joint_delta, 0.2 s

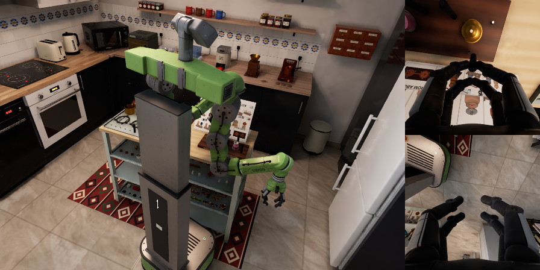R joints 70 -7 6 118 106 156 104, 151 -499 92, -9 -4 -100, 43 -90 0, 31, tips 18 -24 147, 18 23 146, -18 24 147, -18 -24 146. L joints -10 14 23 75 122 146 64, 530 106 126, -1 1 -100, -36 93 1, 8, tips 18 12 145, 18 -12 146, -18 -5 145, -18 4 145. Torso joints 828. Base. Camera -802 -678 1109, 68 46 -58, 59 -81 6

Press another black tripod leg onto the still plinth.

R500499500501500501499499t500500500i500499500m500500500r500500500 L493519453500556434553493t500472483i500540473m500537472r500463472 B500500500
